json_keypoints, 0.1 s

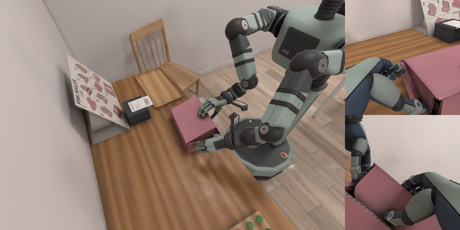R 577 22 902, 69 16 -71, 72 -6 69, 49, tips 13 10 105, 18 70 105, 4 72 105, -10 72 102. L 638 112 878, -4 -65 -76, -100 1 4, 70, tips 17 4 104, 18 -78 106, 3 -80 106, -11 -81 102. Base. Camera 900 433 1528, -23 -60 -76, -90 42 -6
{"right": {"points": [495.1, 2.9, 986.7, 552.6, 24.5, 878.1, 602.4, 20.1, 925.2], "thumb": [13.3, 9.7, 104.6], "index": [18.0, 70.2, 105.0], "middle": [3.6, 71.9, 105.2], "ring": [-10.2, 71.9, 101.8]}, "left": {"points": [642.7, 189.8, 969.3, 592.9, 112.6, 879.9, 683.1, 111.7, 876.1], "thumb": [16.7, 4.0, 104.3], "index": [17.9, -78.1, 105.9], "middle": [3.1, -79.5, 105.6], "ring": [-10.5, -81.0, 102.2]}, "base": [0.0, 0.0, 0.000]}

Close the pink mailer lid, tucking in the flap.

{"right": {"points": [500.0, 10.0, 997.1, 542.8, 24.9, 881.0, 597.6, 19.3, 920.1], "thumb": [12.9, 10.5, 104.5], "index": [18.0, 69.7, 104.5], "middle": [3.5, 70.9, 105.0], "ring": [-10.2, 72.6, 101.8]}, "left": {"points": [641.3, 186.0, 963.4, 599.5, 108.9, 873.3, 674.6, 108.2, 870.5], "thumb": [12.7, -4.3, 105.6], "index": [17.8, -77.3, 105.9], "middle": [3.1, -78.5, 105.6], "ring": [-10.5, -81.2, 102.2]}, "base": [0.0, -0.1, 0.000]}
